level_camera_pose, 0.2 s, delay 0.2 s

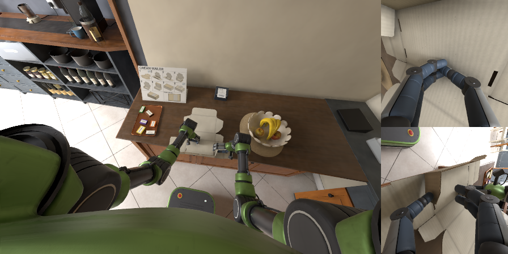R 187 870 332, -69 71 12, -70 -70 12, 41, tips 0 -30 146, 12 28 146, -12 28 147. L 49 924 420, 50 86 -9, -85 50 16, 0, tips 0 -2 142, 12 -4 145, -12 -4 146. Base. Camera 939, 0 86 51, 100 0 0
R547717333431571512430430512041t500500500i500500500m500500500 L512731355550586491415550516000t500500500i500500500m500500500 B500500500

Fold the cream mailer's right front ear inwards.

R531718331430571512430429512039t500502499i500501500 L512733355549587491415550516000t500501501i500503499m500503500
